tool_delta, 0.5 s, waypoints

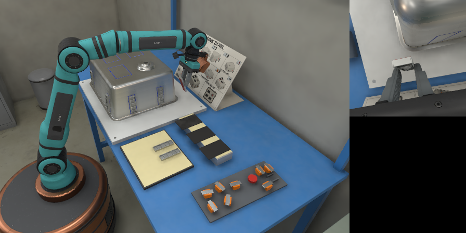R 51 698 1150, -22 97 -14, -51 1 86, 25. Base. Camera 794, 0 63 78, 100 0 0

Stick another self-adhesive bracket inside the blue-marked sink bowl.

R510572522499530501476 B500500500
